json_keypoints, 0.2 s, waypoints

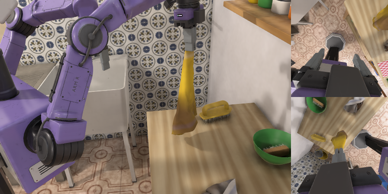R 527 -344 418, 0 -7 -100, -100 -3 0, 2. L 355 -53 357, 0 0 -100, 0 -100 0, 94. Camera -105 -764 684, 60 62 -51, 68 -73 -8
{"right": {"points": [526.8, -335.3, 538.1, 537.7, -343.4, 418.4, 515.9, -344.1, 418.4]}, "left": {"points": [354.9, -52.5, 477.1, 354.9, -109.5, 357.1, 354.9, 4.5, 357.1]}}

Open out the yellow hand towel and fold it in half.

{"right": {"points": [526.7, -335.3, 538.2, 539.2, -343.3, 418.5, 514.3, -344.1, 418.5]}}
